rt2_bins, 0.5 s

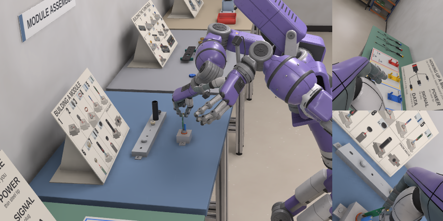R 494 6 110, 2 -29 -96, 100 -7 4, 0, tips 16 38 125, 16 57 125, 7 45 63, -10 43 56. L 378 482 372, 90 2 -43, 14 -95 26, 96, tips 15 12 123, 21 -106 124, 4 -106 125, -13 -107 122. Base. Camera 203 1880 988, 17 -89 -41, -99 -17 -5

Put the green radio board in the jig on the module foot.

0 128 128 127 128 129 128 254 128 128 128 128 128 128 128 128 128 128 128 128 128 128 128 128 128 128 0 128 128 128 128 128 128 128 128 128 128 128 128 128 128 128
